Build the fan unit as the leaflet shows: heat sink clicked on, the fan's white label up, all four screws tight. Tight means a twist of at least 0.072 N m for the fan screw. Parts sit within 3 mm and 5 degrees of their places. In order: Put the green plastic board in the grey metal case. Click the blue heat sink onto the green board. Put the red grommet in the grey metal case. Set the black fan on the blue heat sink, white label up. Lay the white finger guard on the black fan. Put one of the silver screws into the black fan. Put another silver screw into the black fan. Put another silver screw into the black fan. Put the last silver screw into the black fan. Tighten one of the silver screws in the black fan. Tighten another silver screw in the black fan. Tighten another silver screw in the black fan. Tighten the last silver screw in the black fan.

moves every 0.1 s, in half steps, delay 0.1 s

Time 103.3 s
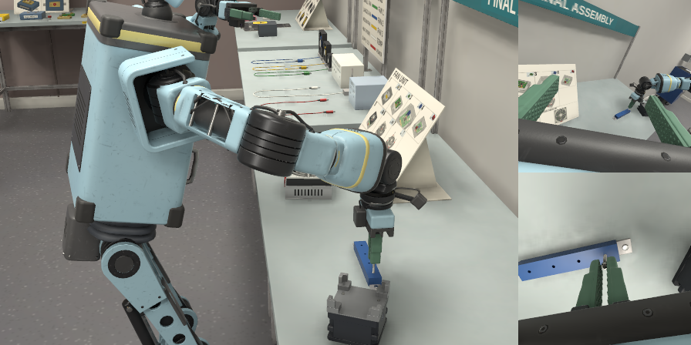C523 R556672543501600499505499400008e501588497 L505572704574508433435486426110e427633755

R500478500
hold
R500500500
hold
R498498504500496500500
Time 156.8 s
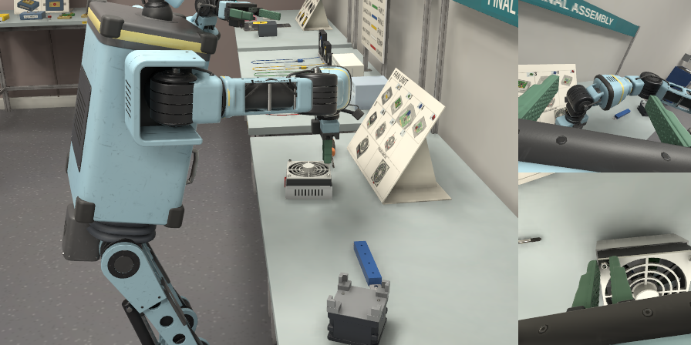C523 R546669675500600500516499401014e530598602 L505572704574508433435486426110e427633755

R500500500500388500500
R500500500502388500500
R500500500502388500500
R500500500500388500500
R500500500500388500500
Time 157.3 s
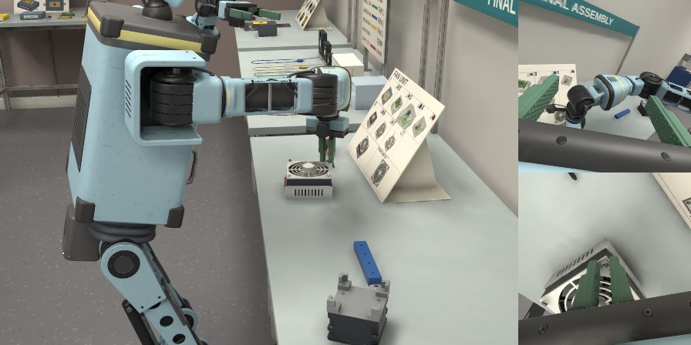C523 R546669675501600500594499465014e530598601 L505572704574508433435486426110e427633755

R500500500500388500500
R502500500500388500500
R500500500500390500500
R500500500500388500500
R500500500500388500500
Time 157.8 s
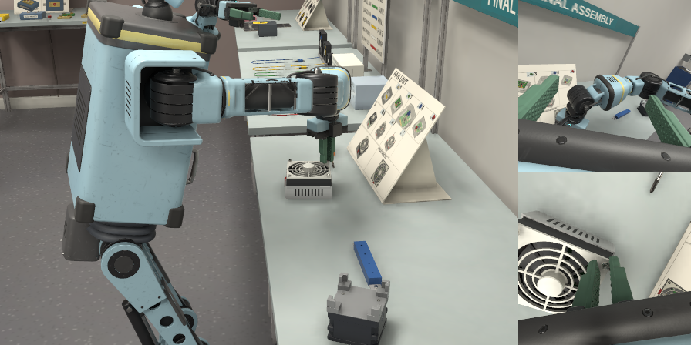C523 R546669675501600500578499563014e530598601 L505572704574508433435486426110e427633755

R500500500500388500500
R500500500500388500500
R500500500500388500500
R500500500500388500500
R500500500498388500500
